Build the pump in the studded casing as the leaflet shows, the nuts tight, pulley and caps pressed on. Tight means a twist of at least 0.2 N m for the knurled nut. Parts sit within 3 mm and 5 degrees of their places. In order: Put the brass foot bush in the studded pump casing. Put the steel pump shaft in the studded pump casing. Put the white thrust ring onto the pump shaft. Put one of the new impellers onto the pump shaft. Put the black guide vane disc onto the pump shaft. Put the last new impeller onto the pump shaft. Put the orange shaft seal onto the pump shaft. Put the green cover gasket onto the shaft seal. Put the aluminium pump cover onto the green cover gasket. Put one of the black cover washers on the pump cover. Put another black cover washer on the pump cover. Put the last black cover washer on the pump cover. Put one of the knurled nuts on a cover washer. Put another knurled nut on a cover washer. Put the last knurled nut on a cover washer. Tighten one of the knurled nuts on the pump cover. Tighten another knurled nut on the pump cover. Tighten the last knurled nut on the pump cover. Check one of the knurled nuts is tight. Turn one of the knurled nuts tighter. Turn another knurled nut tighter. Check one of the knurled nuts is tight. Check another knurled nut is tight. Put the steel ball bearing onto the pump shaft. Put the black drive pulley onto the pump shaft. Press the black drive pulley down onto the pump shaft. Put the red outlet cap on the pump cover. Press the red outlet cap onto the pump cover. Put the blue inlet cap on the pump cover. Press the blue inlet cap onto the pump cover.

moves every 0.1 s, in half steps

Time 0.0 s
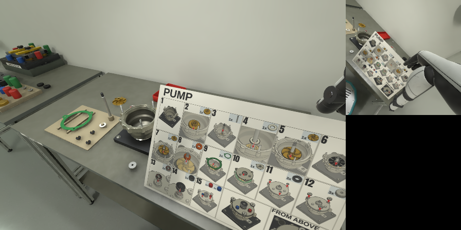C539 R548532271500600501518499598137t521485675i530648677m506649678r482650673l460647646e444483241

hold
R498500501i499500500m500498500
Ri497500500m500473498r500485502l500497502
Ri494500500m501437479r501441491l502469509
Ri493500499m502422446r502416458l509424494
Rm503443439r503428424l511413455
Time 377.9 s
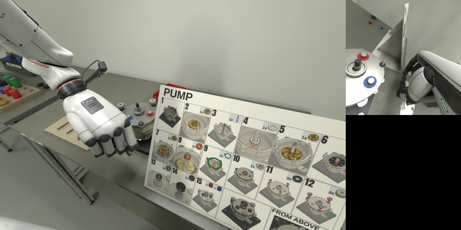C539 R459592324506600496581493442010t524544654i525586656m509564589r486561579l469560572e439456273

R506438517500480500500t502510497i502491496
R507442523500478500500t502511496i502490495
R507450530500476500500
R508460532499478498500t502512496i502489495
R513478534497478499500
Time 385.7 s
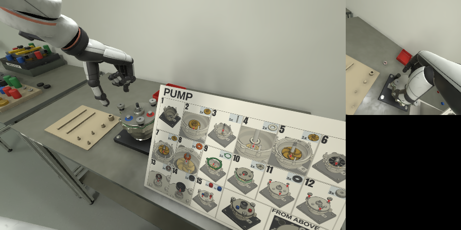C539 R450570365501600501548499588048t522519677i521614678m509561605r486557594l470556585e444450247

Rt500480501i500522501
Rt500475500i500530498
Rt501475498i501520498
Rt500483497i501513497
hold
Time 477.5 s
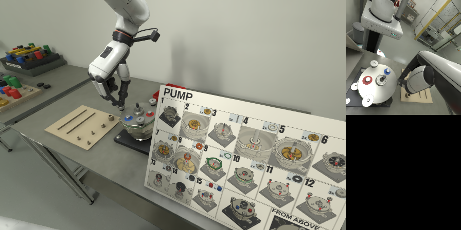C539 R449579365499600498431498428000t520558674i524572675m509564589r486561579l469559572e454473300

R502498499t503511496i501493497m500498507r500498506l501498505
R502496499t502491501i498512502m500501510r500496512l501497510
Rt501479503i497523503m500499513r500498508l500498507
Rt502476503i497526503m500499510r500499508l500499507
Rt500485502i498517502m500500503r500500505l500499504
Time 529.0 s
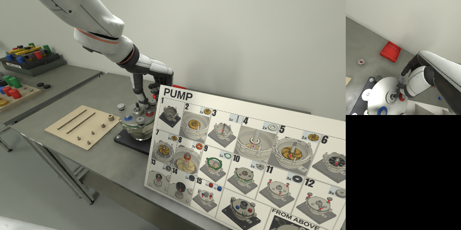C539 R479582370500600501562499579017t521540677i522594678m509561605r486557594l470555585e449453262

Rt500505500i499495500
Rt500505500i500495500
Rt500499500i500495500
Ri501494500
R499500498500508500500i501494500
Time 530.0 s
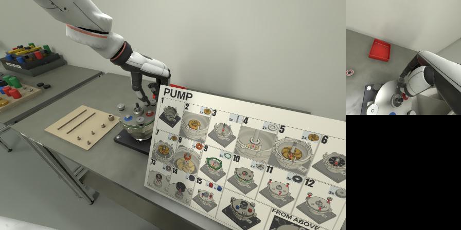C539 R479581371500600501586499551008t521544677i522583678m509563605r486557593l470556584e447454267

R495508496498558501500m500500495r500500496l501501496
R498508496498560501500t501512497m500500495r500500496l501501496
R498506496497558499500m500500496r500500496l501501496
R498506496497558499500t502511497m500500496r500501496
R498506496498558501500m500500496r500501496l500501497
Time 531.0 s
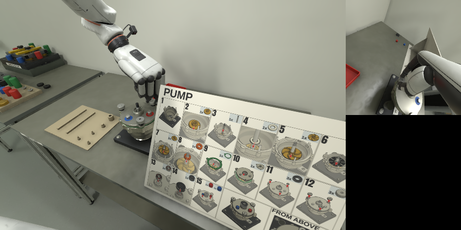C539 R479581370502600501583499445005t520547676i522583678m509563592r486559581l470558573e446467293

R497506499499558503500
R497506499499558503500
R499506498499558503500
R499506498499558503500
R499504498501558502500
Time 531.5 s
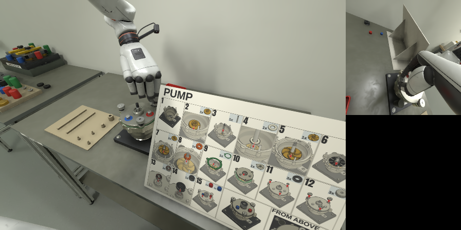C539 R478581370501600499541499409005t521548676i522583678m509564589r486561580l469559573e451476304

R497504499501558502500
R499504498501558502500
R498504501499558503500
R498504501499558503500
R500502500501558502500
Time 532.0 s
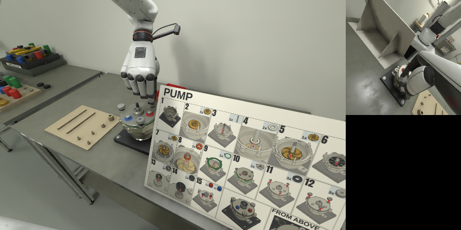C539 R478581370501600498487498401005t521548676i522583678m509564589r486561580l469559573e458483309

R500502500503548501500
R500502500504536503500
R500502500502522504500
R500502500501508502500
hold
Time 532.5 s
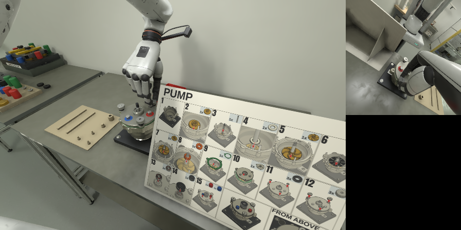C539 R478581370500600498459498409005t521548676i522583678m509564589r486561580l469559573e462484309

hold
Rt501506499i502491497
Rt500501500i500498500
Rt500499500i500501500
Rt500499500i500501500
Rt500498500i500501500
Rt500497500i499502500m500500501r500500501
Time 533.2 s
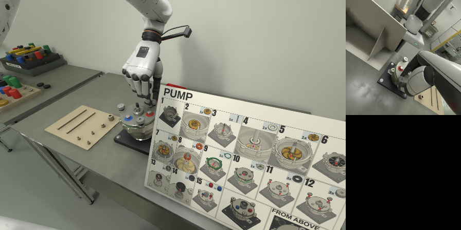C539 R478581371500600498459499409008t521546676i522586679m509564589r486561580l469559573e462484309

Rt500493500i499508499m500499505r500498505l501498504
Rm500498510r500498507l501498506
Rt501497500m500498511r500498508l501498506
Ri500501500m500499509r500499508l501499507
R501500497500496500500m500500506r500499506l501499506
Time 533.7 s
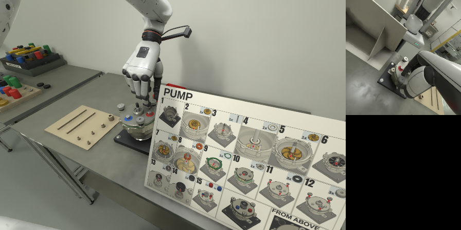C539 R478582371500600499459499409017t521540676i522594678m509562601r486558589l469556580e462484309

R501500497500484500500r500499504
R499500498500470500500m499500502
R499500498500454500500i499500500r500500501
R499500498502442499500m499500501
R499500498502436499500
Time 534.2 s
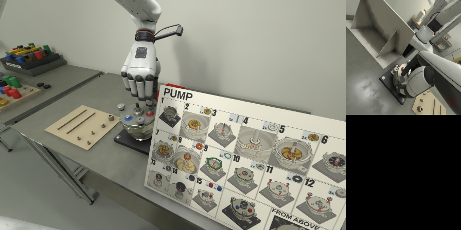C539 R478582371500600499492499400017t522540676i522594678m509561605r486557593l470556584e458482308

R501500497499436498500
R502500499499438498500
R499500498502438499500
R499500498502438499500
R501500497501438497500
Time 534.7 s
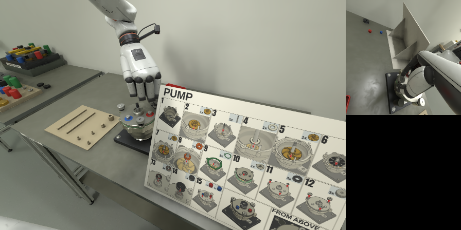C539 R478582370500600500551500414017t522540676i522594678m509562605r486557594l470556584e450475302

R499500498499438498500
R501498497500438500500
R501498497502440499500
R501498497502440499500
R499496498502438499500
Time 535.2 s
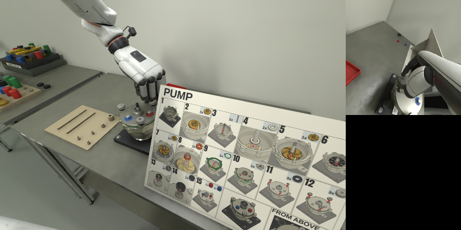C539 R478582370500600500591499458017t522540676i522594678m509562605r486557594l470556584e445465291

R501498497502438499500
R500498496502438499500
R500498496502440499500
R501498497502440499500
R501498497502438499500
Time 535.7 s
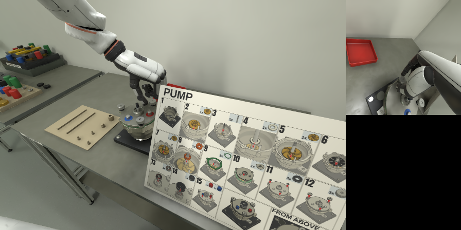C539 R478582370501600500599499517017t522540676i522594678m509562605r486557594l470556584e445457276

R503498496502438499500
R503498496503440501500
R503498496503440501500
R503498496502442499500
R504498498502454499500
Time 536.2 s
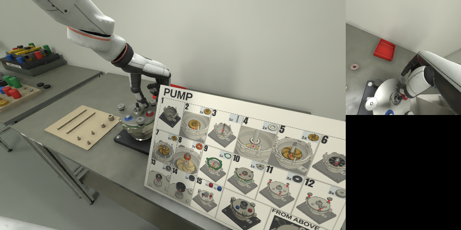C539 R479582371501600500572499569017t522540676i522594678m509562605r486557594l470556584e448453264

R504498498503470501500
R504498498501486502500
hold
hold
Rt499502501i500496500
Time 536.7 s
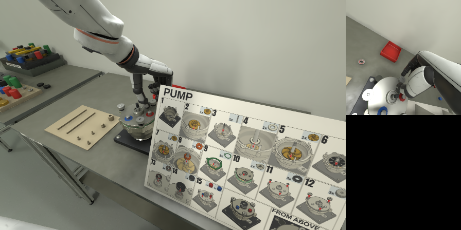C539 R479582371500600500562499579016t522540676i521594678m508562605r486557594l470556584e448453262

Rt499503501i500495500
Rt499504500i500494500
Rt500505500i500494500
Rt500506500i500494500
Ri500498500
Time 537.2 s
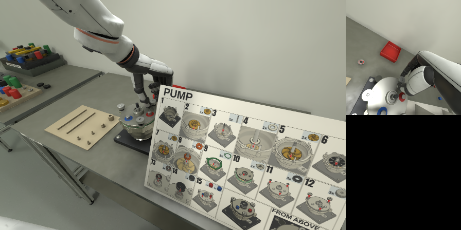C539 R479582371500600501562499579008t521545677i522587679m508562605r486557594l470556584e449453262

R501500497500504500500t501503499i501495499
R501502497500514500500t501508497i502489497m500500497r500500497l500500498
R499502498500528500500t501513496i502484496m501499495r500500496l501500496
R499504498500544500500i502486496r500500496
R499502498500554500500t502512497m500500495r500500496l501501496
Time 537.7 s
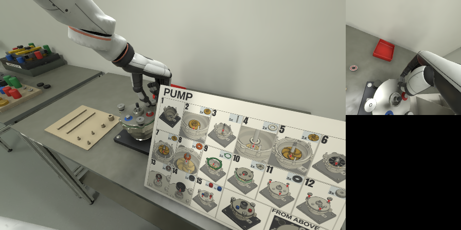C539 R479582371500600501580499560004t520548676i522583678m509561601r486557589l471556581e448453265

R499502498499558498500m500500495r500500496l501501496
R499502498499558498500r500500496
R499502498498558501500m500500496r500501496l500501497
R499502498498558501500m500500496r499501496l500500497
R497502499497558499500
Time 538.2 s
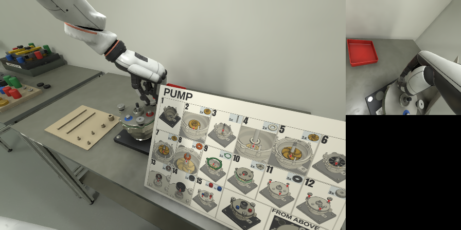C539 R479582370501600501600499509004t520548676i523583678m509562594r486558583l470557575e445457276

R497502499497558499500m500500496r499501497l500501497
R499502498498558501500
R499502498498558501500m500501497r500502498l500501498
R499502498498558501500m500502498r500502498l499501499
R497500499498558501500
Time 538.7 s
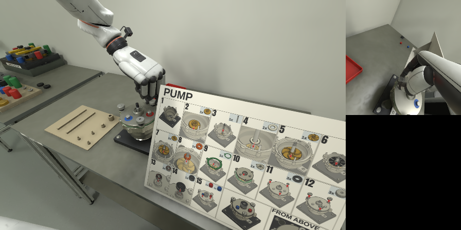C539 R479582370502600500589499455005t520548676i523583678m509563590r486560580l469559572e445465290

R498500501498558501500
R500502500501558502500
R500500500501560502500
R500500500499558503500
R500502500499558503500
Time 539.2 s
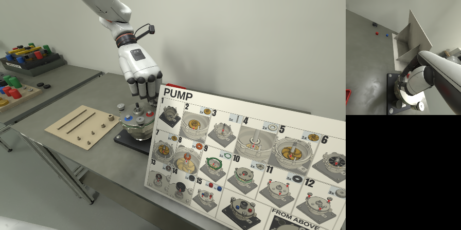C539 R478582370501600499552499414005t520548676i523584679m509564589r486560580l468559572e449474301

R500500500501558502500
R500502500501558502500
R500500500501560502500t503512497r500501500
R500504500501558502500
R499502498501558502500t502512497i502486495
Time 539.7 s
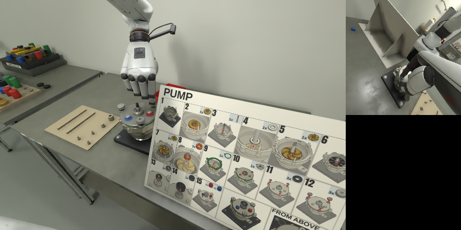C539 R478581370501600499499499400004t520548676i523584679m509564589r486561579l469559572e456481308

R500502500501558502500
R502502499501554502500
R499502498501542502500
R500502500501530502500
R500502500502516504500
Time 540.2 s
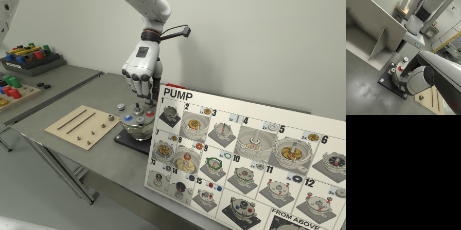C539 R478581371501600498459499409004t520548676i523584678m509564589r486561579l469559572e462484309

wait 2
Rt501508498i501490497
Rt500502500i500498500
Rt500499500i500501500
Rt500498500i500501500
Rt501498500i500501499m500500501r500500501l500500501
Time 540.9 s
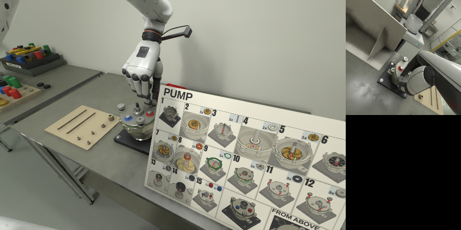C539 R478581371500600499459499409008t519547676i523587679m509564590r486561580l468559572e463484309

Rt501496500i499503499m500499503r500499503l501499502
R501500497t501494500i499507499m500499508r500498507l501498506
Rt501495500i499505500m499498510r500497509l501499506
Rm499499510r500497509l501499507
Rm499500507r500498507l501499506
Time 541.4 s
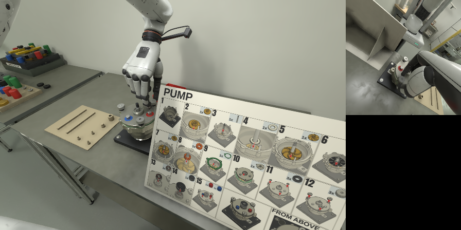C539 R478582371500600499459499409017t521540677i522594678m509562600r486558589l469557579e463484309

R501500497500496500500m500500505l501498505
R501500497500484500500
R499500498500468500500
R499500498500452500500
R502502499502442499500
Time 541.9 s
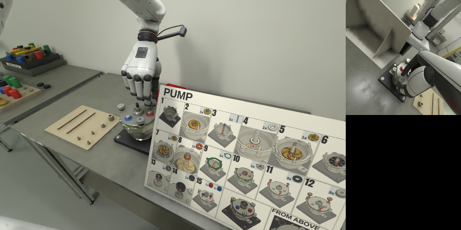C539 R478582371499600499481499402017t521540677i522594678m509562605r486557593l469555584e459483309

R502500499501438497500
R501500497499438498500
R501500497500438500500
R501500497500438500500
R501500497501438497500
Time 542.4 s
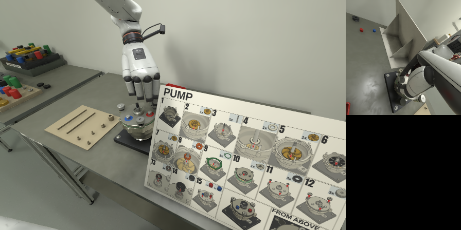C539 R478582370500600499540499408017t521540677i522594678m509562605r486557593l469555584e451477304

R500500500501438497500
R499498498500438500500
R501498497500438500500
R501498497502438499500r500500501
R499496498502438499500
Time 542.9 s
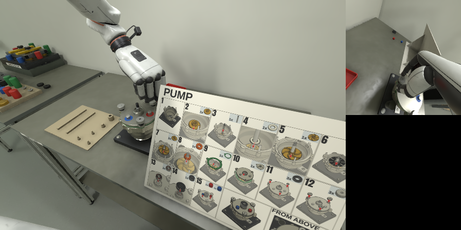C539 R479582370500600499585499447017t521540677i522594678m509562605r486557594l469555584e446467294

R498498496502438499500
R501498497502440499500
R500498496502440499500
R500498496502438499500
R500498496502440499500
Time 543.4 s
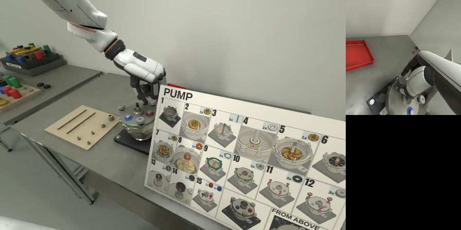C539 R478582370501600500600499505017t522540677i522594678m509562605r486556594l469555584e445459279

R503498496502440499500
R503498496503438501500
R503498496503438501500
R503498496503440501500
R503498496503444501500
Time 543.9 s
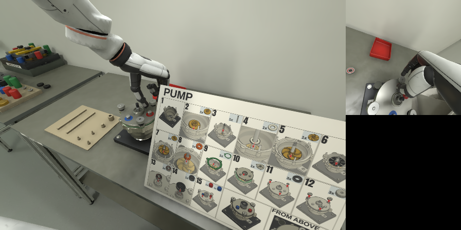C539 R479582370500600500579500561017t521540677i522594678m509562605r486556594l469555584e447454266

R503498496503456501500
R504498498503470501500
R504498498503486501500
hold
R502498499
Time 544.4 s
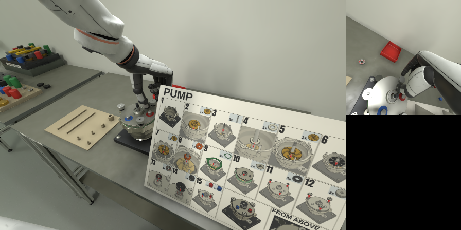C539 R479582370500600501561499579017t521540677i522594678m509562605r486556594l469555584e449453262

Rt500504500i499495500
Rt500505500i499494500
Rt500505500i500494500
Rt500505500i501493500
Rt500504500i500498500
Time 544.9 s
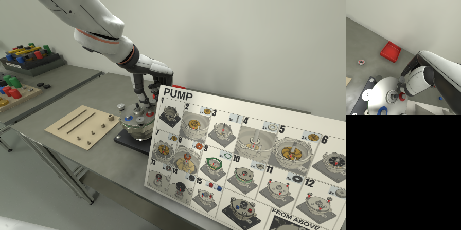C539 R479582371500600501562499579010t521544677i522588679m509562605r486557594l469555584e449453262

Rt500503499i501495498r500501499
Rt501508498i502490497m500500497r500501497l501501498
Rt501513496i502485496m500499495r500500496l501501496
R501498497500504500500r500500496
R501498497500514500500m500500495r500500496l501501496
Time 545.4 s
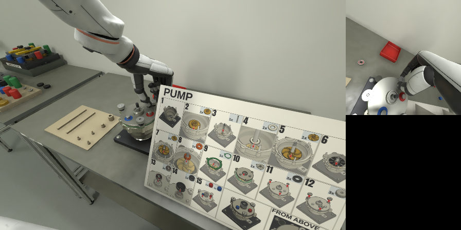C539 R479582371500600501563499578003t521548676i522584678m509561601r486557590l470556581e449453262

R499500498500528500500m500500495r500500496l500501497
R499500498500544500500r500500496l500501497
R501500497499554498500m500500496r499501496l500500497
R501500497497556499500t502511497m500500496r499501496l500501497
R499498498498558501500
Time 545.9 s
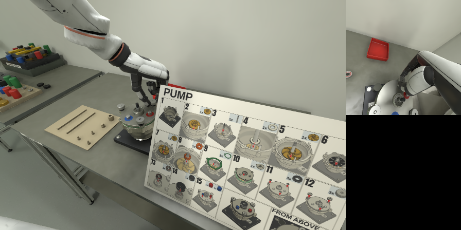C539 R479582370501600501589499546003t521548676i522583678m509561594r486558584l470558576e447455269

R499500498498558501500m500501496r500501496l500501497
R499500498497556499500
R499498498497556499500t503512497r500502497l500501498
R499500498498558501500m500502498
R499500498498558501500
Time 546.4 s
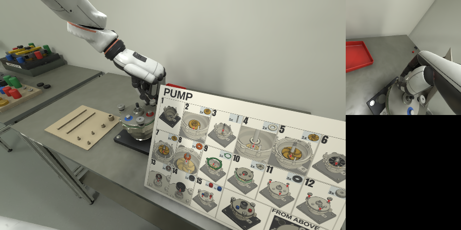C539 R479582370501600501600499491004t521548676i522584678m509563590r486560580l469559573e445460282

R499498498498556501500r499502499l500500499
R499498498498556501500
R499500498498558501500
R500500500500558500500
R502500499500556500500
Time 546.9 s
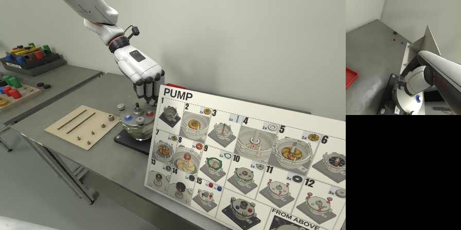C539 R478582370502600500580499440005t522548676i522584678m509564589r485561579l469559572e446468295

R502500499499558503500
R500500500499558503500
R502500499501556502500
R502500499501556502500
R503504501501556502500t501512497i502486496
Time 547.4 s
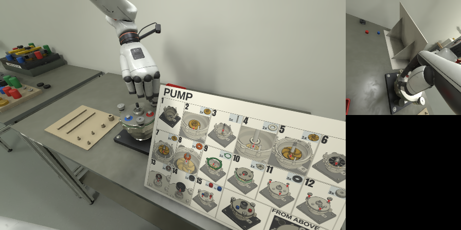C539 R478581370502600499536499407005t522548676i522584678m509564589r485561579l469559572e451477305

R502506499501558502500
R502504499501558502500
R502504499501556502500
R502504499501556502500
R502504499501554502500
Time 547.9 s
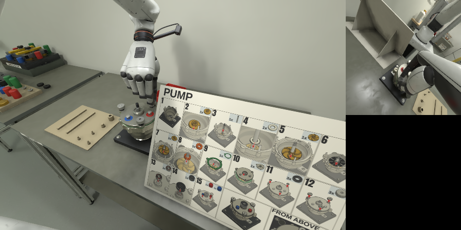C539 R478582371501600498481498402004t521549676i522584679m509564589r485562579l469559572e459484309

R502502499502542504500
R504502498502528504500t502512496i503485495
R504504500503514501500
hold
Rt502513497
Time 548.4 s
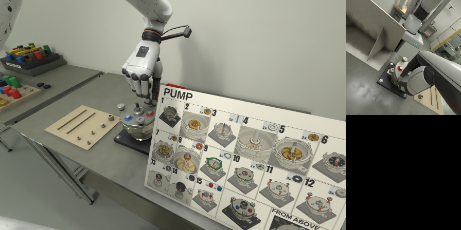C539 R477581371500600498458498409004t520549676i523584678m509564589r485562579l469559572e463485309

hold
hold
hold
R504502498
hold
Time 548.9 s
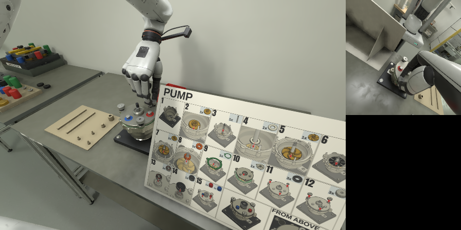C539 R478581371500600498458498409004t520549676i523584678m509564589r485562579l469559572e462484309

Rt502507498i501491497
Rt501501500i500499500m500500501r500500501l500500501
Rt501499500i500501500
Rt502497500i499504500m500499504r500498504l501498503
Rt501494500i498506499m500498507r500497506l501498505
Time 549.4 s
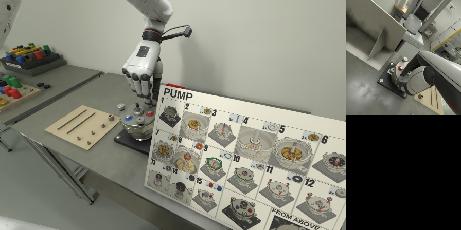C539 R478581371500600498458499409009t519546677i523588679m509564591r485561581l468559573e463484309

Rt501494500i498506499m499499508r500498507l502497507
Rt501495500m499500508r500499507l501499507
Rm499499508r500499507l501499506
Rt501499500m500499506l501499504
Rm500499504r500499503l501499503
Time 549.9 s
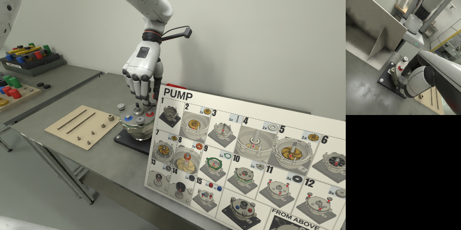C539 R478582371500600499459499409017t521540677i522594678m509562603r486558592l469556583e463484309

R501500497500494500500
R501500497500482500500i500499500r500500501
R501500497502466499500
R499500498502452499500
R501500497500442500500
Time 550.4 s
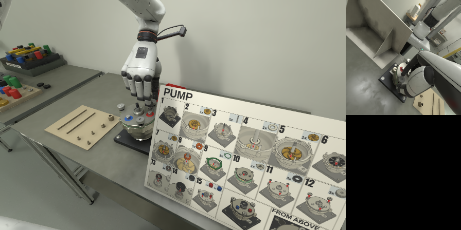C539 R478582371500600499482499402017t521539677i522593678m509561605r486557594l469555585e459483309

R501500497499438498500i499500500
R501500497501436497500
R499500498501438497500
R499500498500438500500
R502500499500438500500
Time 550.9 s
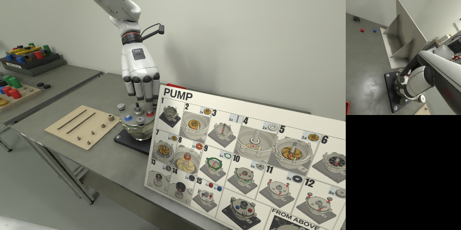C539 R478582370500600499541499409017t521539677i522593678m509561605r486557594l469555585e451477304

R502500499501438497500
R499498498501436497500
R499498498502438499500
R501498497502438499500
R501498497502440499500
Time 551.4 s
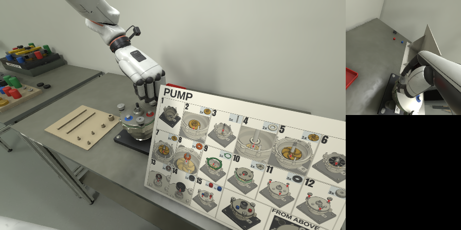C539 R479582370501600500586499449017t522539677i522594678m509562605r486557594l469555585e446467293

R500498496500440500500
R500498496500438500500
R500498496502438499500
R501498497502438499500
R501498497502438499500
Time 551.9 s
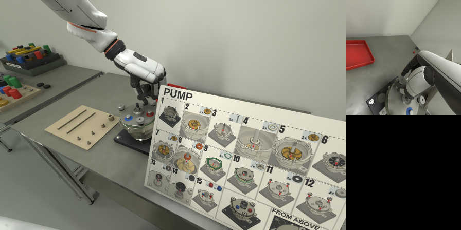C539 R479582370501600499600499507017t522540677i522594678m509562605r486557594l469555585e445459279

R501498497502440499500
R500498496503440501500
R500498496503438501500
R503498496503438501500
R503498496503444501500
